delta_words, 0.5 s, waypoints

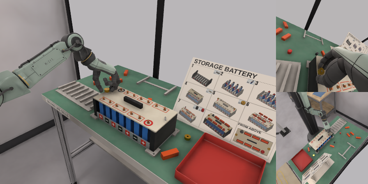R -144 429 786, 0 100 -1, 94 0 35, 30, tips 19 32 148, 30 81 150, 8 81 150, -13 48 80. Base. Camera 1414, 1 49 87, 100 -2 0

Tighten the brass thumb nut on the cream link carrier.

R right 1 up 1 near 2 ccw 33 close 1t499501500i500500500m501500500r500500500 B500500500
